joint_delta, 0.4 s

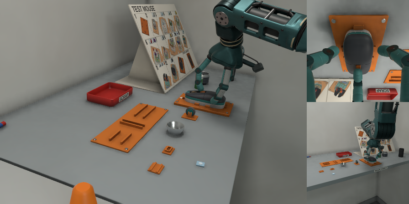R joints 60 5 95 -35 -93 -79, 224 -350 49, 20 -17 -97, 93 35 13, 65, tips 0 -48 153, 43 25 153, -22 13 152. Torso joints 813. Base. Camera 633 317 307, -31 -87 -38, -95 30 8

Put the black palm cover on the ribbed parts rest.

R523448537535588533499t500499500i501500500m501500500 B500500500
